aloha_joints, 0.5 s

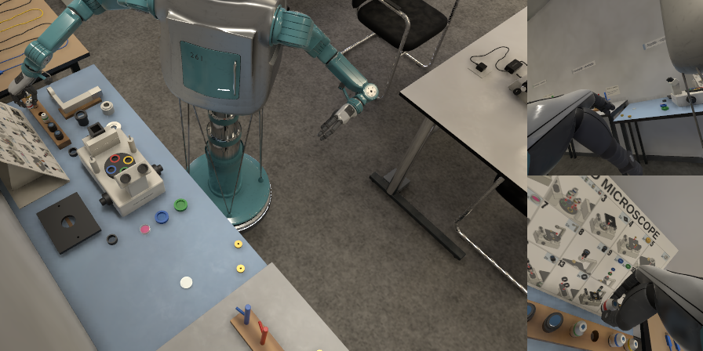R joints -41 52 33 91 37 -44 44, 257 -672 139, 1 0 -100, 65 -76 1, 10, tips 15 29 124, 15 62 126, 7 45 63. L joints -46 4 59 82 123 -94 -88, 45 399 150, 46 -58 -67, -83 -1 -55, 96, tips 15 12 123, 21 -106 124, 4 -106 125. Torso joints 422. Base. Camera 1150 403 1471, -54 -10 -84, -27 96 6
[-0.808, 0.070, 1.030, 1.429, 2.155, -1.636, -1.532, 1.00, 0.015, 0.012, 0.123, 0.021, -0.106, 0.124, 0.004, -0.106, 0.125, -0.716, 0.914, 0.572, 1.581, 0.639, -0.764, 0.773, 0.10, 0.015, 0.029, 0.124, 0.015, 0.062, 0.126, 0.007, 0.045, 0.063, 0.422, 0.000, 0.000, 0.000]

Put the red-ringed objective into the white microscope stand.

[-0.808, 0.071, 1.030, 1.429, 2.155, -1.636, -1.532, 1.00, 0.015, 0.012, 0.123, 0.021, -0.106, 0.124, 0.004, -0.106, 0.125, -0.864, 0.915, 0.692, 1.997, 0.677, -0.916, 0.710, 0.00, 0.017, 0.045, 0.119, 0.018, 0.046, 0.119, 0.007, 0.045, 0.063, 0.422, 0.000, 0.000, 0.000]
